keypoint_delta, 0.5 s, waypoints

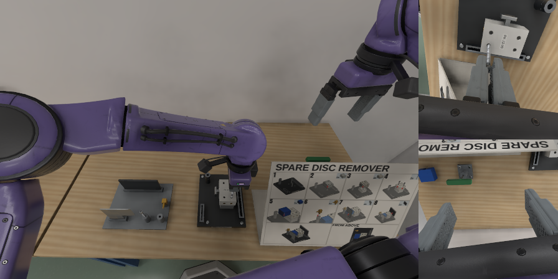R 297 275 310, 0 100 0, -99 0 -14, 94. L 74 484 235, 0 100 0, 2 0 100, 9. Base. Camera 658, 0 76 65, 100 0 0

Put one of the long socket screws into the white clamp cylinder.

R500500500 L500505500499500492500500510 B500500500
